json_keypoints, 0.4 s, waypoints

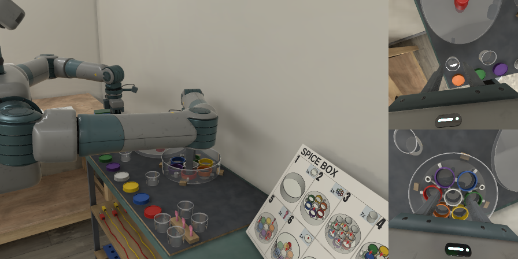R 665 -4 34, 0 0 -100, 62 79 0, 80. L 495 325 72, 0 0 -100, -14 -99 0, 62. Base. Camera 5 -1057 646, 50 79 -35, 85 -53 2
{"right": {"points": [664.3, -4.1, 153.7, 633.7, -43.1, 33.5, 695.6, 35.6, 33.8]}, "left": {"points": [494.8, 325.2, 192.4, 489.0, 284.4, 72.5, 500.8, 365.5, 72.4]}, "base": [0.0, 0.0, 0.000]}

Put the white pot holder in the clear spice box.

{"right": {"points": [663.9, -4.4, 150.5, 637.0, -38.7, 30.3, 691.4, 30.5, 30.7]}, "left": {"points": [495.5, 327.4, 166.6, 489.7, 286.7, 46.7, 501.5, 367.8, 46.6]}}
